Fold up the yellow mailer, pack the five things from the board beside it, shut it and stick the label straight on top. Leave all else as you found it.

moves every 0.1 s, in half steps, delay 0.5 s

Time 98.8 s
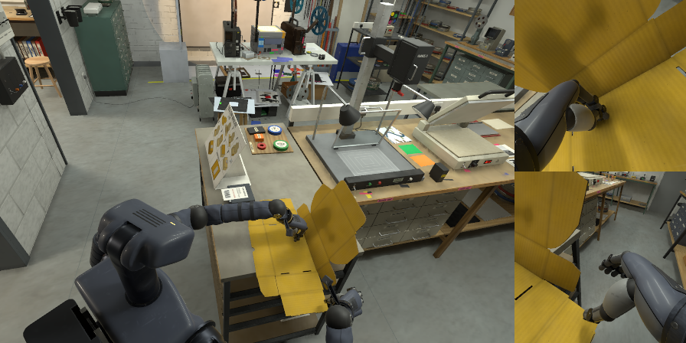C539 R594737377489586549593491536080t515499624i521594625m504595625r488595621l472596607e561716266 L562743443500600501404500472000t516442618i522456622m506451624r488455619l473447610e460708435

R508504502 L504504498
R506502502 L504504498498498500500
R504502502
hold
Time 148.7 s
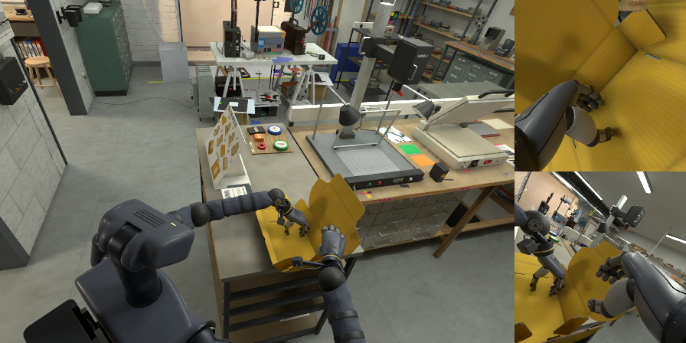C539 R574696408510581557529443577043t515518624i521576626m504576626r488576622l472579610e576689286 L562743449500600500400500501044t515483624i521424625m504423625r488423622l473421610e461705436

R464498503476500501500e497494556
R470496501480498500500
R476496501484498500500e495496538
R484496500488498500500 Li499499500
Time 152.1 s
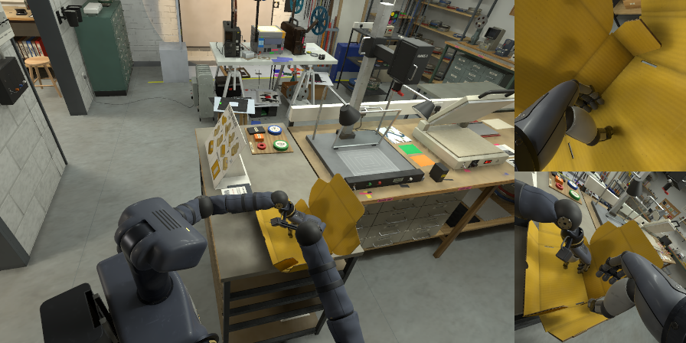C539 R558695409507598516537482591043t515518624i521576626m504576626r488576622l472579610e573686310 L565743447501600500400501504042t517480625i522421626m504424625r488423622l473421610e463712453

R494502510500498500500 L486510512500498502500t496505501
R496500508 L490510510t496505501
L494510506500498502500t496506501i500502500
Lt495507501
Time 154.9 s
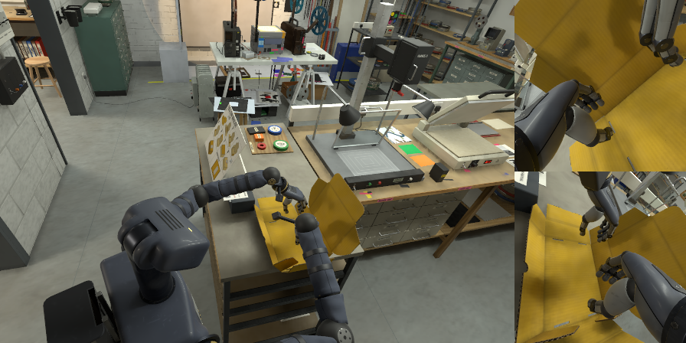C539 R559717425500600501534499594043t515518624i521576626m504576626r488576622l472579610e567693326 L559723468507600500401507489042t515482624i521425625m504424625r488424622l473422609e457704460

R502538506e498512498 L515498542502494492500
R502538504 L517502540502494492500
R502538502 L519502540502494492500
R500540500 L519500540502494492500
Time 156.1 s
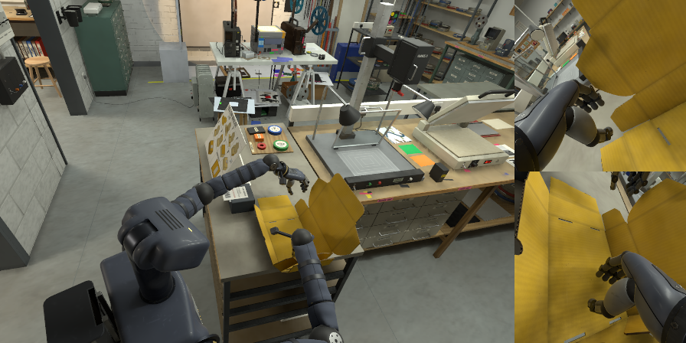C539 R560741427500600500534500594043t515518624i521576626m504576626r488576622l472579610e564704325 L567719494522598504405522476042t515482624i521425625m504424625r488424622l473422609e463700458

Rt501499500
hold
Ri500501499
hold
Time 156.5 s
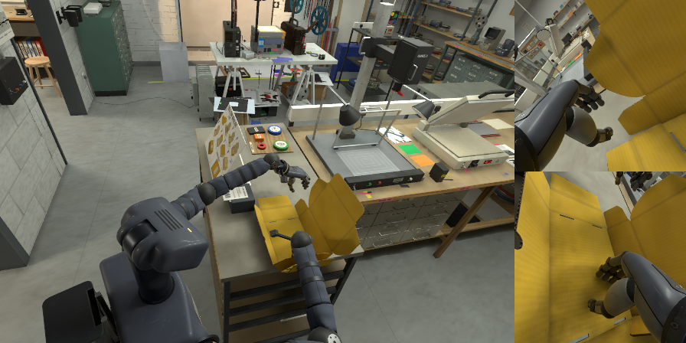C539 R560743427500600501534499594043t515518624i521576626m504576625r488576622l472579610e564705325 L568719497523597505406524475042t515482624i521425625m504424625r488424622l473422609e464699458

L502502502
Rt501499501
Rt501498501i500500501
Rm500501500
hold
Ri500499500 L504502500
L506510500
Rm500499500 L510518498
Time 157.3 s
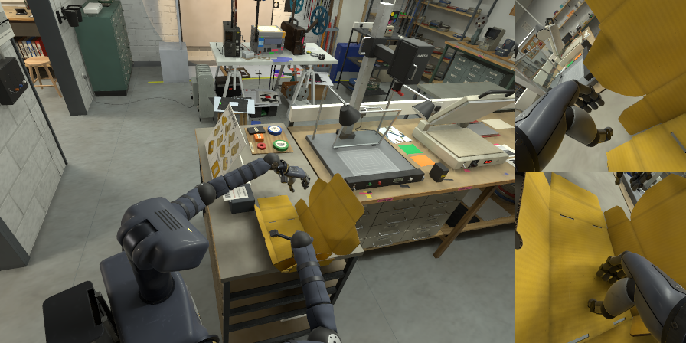C539 R560743427500600500534500594044t515518624i521577625m504576625r488576622l472579610e564705325 L568719497523597506406524475042t515482624i521425625m504424625r488424622l473422609e464699458

L514526498
L518532496
Rt501497500 L518536498
L516538498
L512540496
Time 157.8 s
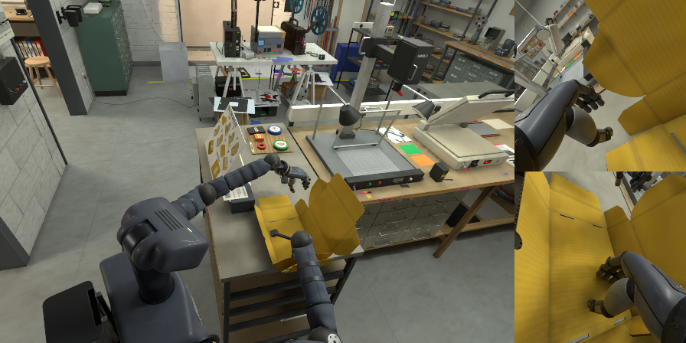C539 R560743427500600500534500594044t515518625i521577626m504577625r488576622l472579610e564705325 L569721496524597506406524475042t515482624i521425625m504424625r488424622l473422609e465700457

L506542498
L500540496
L492530496e482514504
L478514495
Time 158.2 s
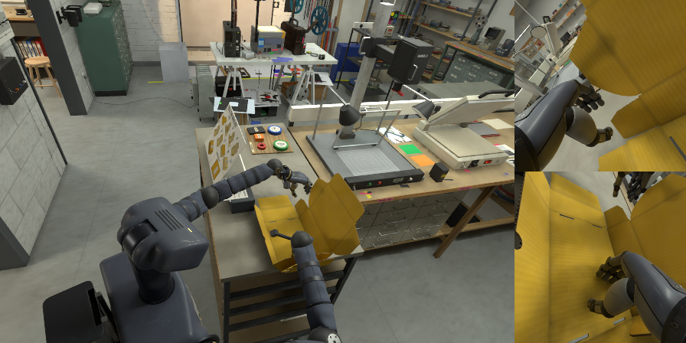C539 R560743428500600500534500594044t515518624i521576625m504576625r488576622l472579610e564705325 L572728496523597505406524475042t515482624i521425625m504424625r488424622l473422609e468702455

L468500495500502498500
L464490495
Rm500501500 L462486493500504500500
L462486487500506502500
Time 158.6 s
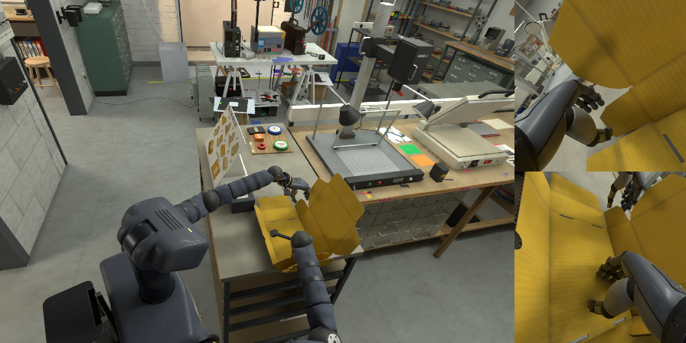C539 R560743428500600500534499594044t515517624i521576625m504576625r488576622l472579610e564705325 L572736495523597506406524475042t515482624i521425625m504424625r488424622l473422609e467706454

L464488481
L469488479498504500500
L473490475498506500500i500500501
L477490469500506500500
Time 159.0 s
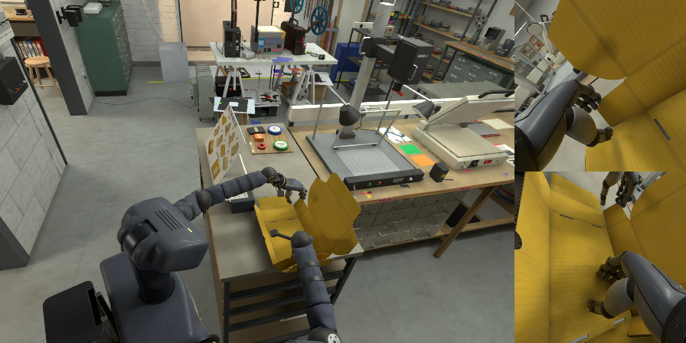C539 R560743428500600500534499594044t515517624i521576625m504576625r488576622l472579610e564705325 L565734493524597506406525476042t515482624i521424625m504424625r488424622l473422609e458708458

L483490464500504498500i500501500
L489490462500504496500i500502500
Ri500500499 L495492460
L501494462500502496500i501502500
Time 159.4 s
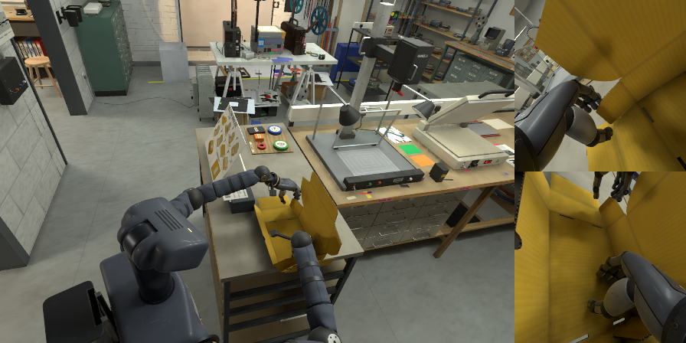C539 R560743428500600500534499594044t515517624i521576625m504577625r488576622l472579610e564705325 L558732489524597505405525480043t515482624i521424625m504424625r488424622l473422609e449710460

Rt502498501 L507498466500504496500
Ri500500501 L507500476i501501499
L506500484500502498500
L504500492
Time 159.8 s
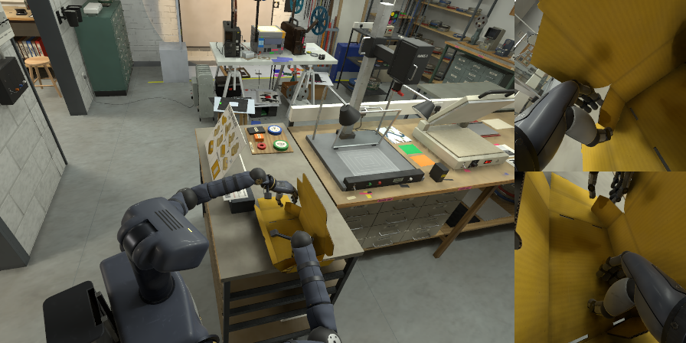C539 R560743428500600500534500594044t515517624i521576625m504577625r488576622l472579610e564705325 L555730481526596504405527482042t515482624i520424626m504424625r488424622l473422609e444711461

Li501499500
hold
Li500498500
hold
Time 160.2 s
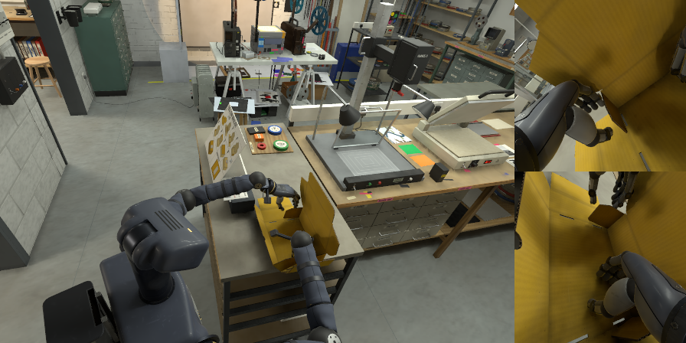C539 R561743427500600500534500594044t515517625i521576625m504577625r488576622l472579610e564705325 L556729475529596504406529484041t515482624i521426625m504424625r488424622l473422609e444712460

Ri500501500 L500502500
L500506502
L500510502i500499501
Rt501497500 L496516500
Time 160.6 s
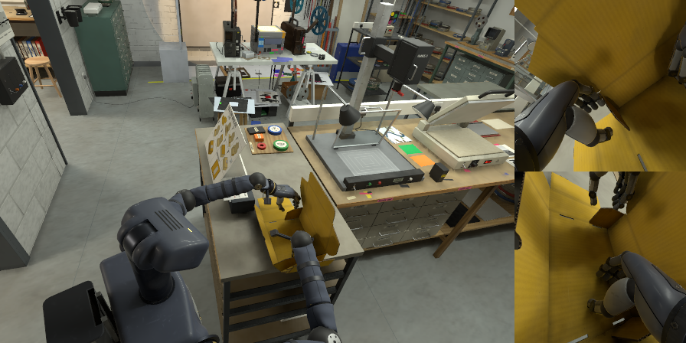C539 R561743427500600500534500594044t515517625i521576626m504577625r488576622l472579610e564705325 L556729475529596504406529484042t515482624i521426625m504424625r488424622l473422609e444712460

L496518496
L502514488500500498500
L508510484i501501500
Ri500499500 L514508482502502496500
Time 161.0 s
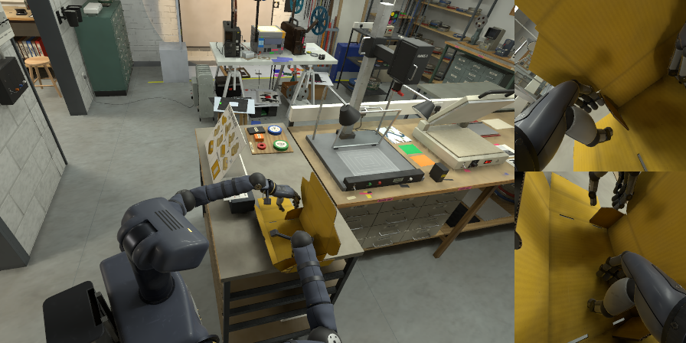C539 R560743427500600500534500594044t515518625i521577626m504577625r488576622l472579610e564705325 L556730475529596504406529484043t515482624i521424625m504424625r488424622l473422609e443713460

L520504482502502494500
L524502483i500501499
L524500485500502494500
L526500487502500492500
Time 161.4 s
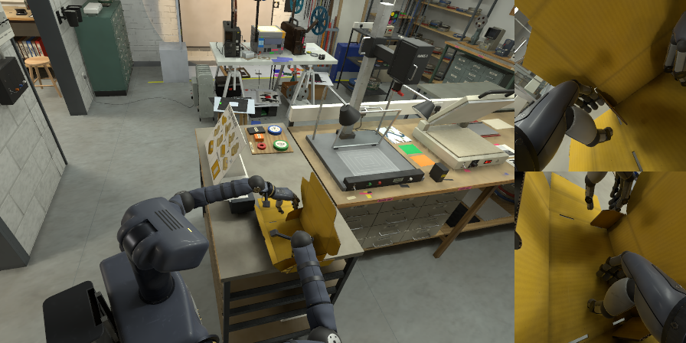C539 R560743427500600500534500594045t515517624i521576625m504577625r488576622l472579610e564705325 L556733473530595504406530484043t515482624i521423626m504424625r488424622l473422609e442715459

Rt501498500 L526504489502500494500
L526508489502500492500
L524510489502500490500i500498501e508508494
L522512491502500490500
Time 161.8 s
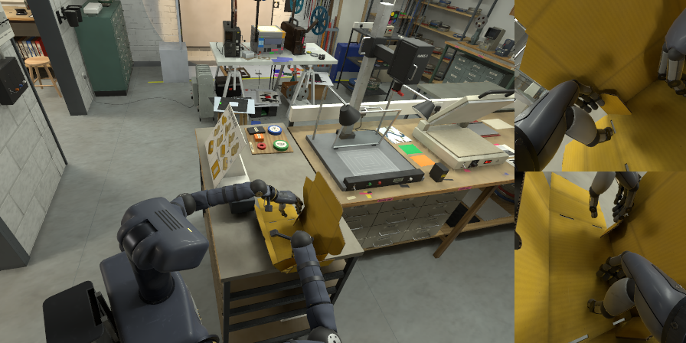C539 R561743428500600500534500594045t515517624i521576626m504577625r488576622l472579610e564705325 L561733470534594504407534485042t515482624i521426625m504424625r488424622l473422609e445716458

L522512493502500490500
L520514496500500490500
L518514498500500492500
Ri500500499 L514512498502500494500
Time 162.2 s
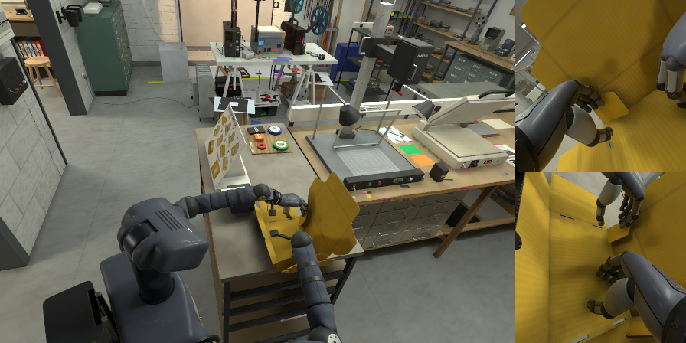C539 R561743428500600501534499594045t515517624i521576625m504577625r488576622l472579610e564705325 L567735467541591506410541485042t515482624i521426625m504424625r488424622l473422609e447719456

L510510498502500494500i501498500
Rt501499501 L506506500
Ri500500501m500499500
hold
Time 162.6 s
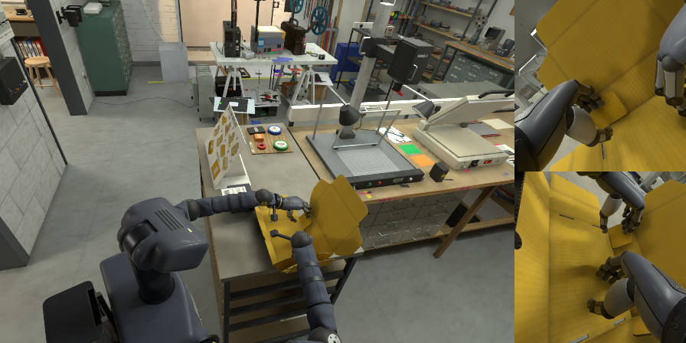C539 R560743428500600501534499594045t515517624i521576625m504577625r488576622l472579610e564705325 L570737466546588506413547486042t515482624i521425626m504424625r488424622l473422609e449721454

Li500499500
L500498500500500502500
L494494502500500504500
L488488502498500508500i500498500m500499500r500499500l500499500
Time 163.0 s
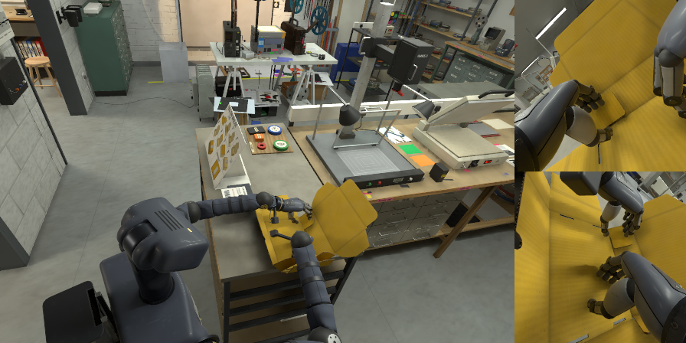C539 R560743427500600500534500594044t515518625i521576625m504576625r488576622l472579610e564705325 L572738466549587507414549486043t515482624i522424625m504424625r488424622l473422609e449722453

Rt501498500 L480482502498500510500
L476476505498500512500i499499500
L472474511498498514500
L470476515496496514500
Ri500501499 L470480521496494516500i500501500
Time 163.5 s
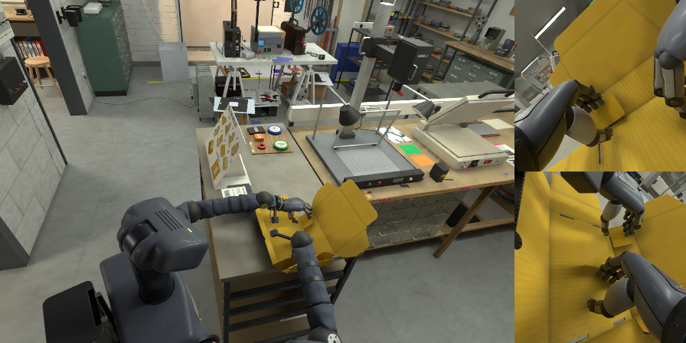C539 R560743427500600500534500594044t515518625i521576626m504576625r488576622l472579610e564705325 L570736466546589507413547486043t515482624i522423625m504424625r488424622l473422610e449721454

L475482527496492516500
L481482532496492516500
L485482534496490518500t500504500i500497500m500496500r500496500l500496500
Ri500500501 L485480532496488518500
